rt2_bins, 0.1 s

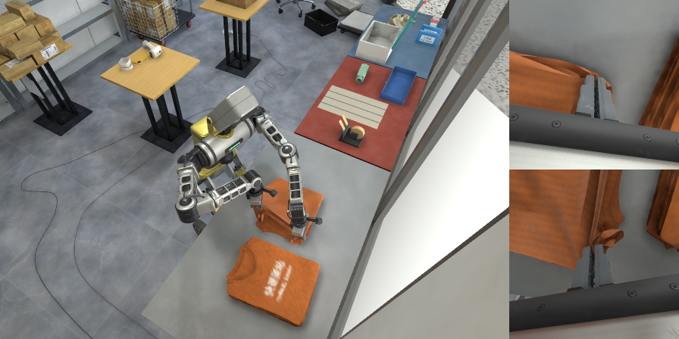R 382 -98 126, 16 8 -98, 62 -79 3, 4. L 602 -33 33, 24 8 -97, 38 -92 2, 3. Base. Camera 877 -655 1391, -42 44 -80, 72 70 1

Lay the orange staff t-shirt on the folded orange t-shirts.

0 128 129 125 128 128 128 253 128 128 128 128 128 128 255 128 128 128
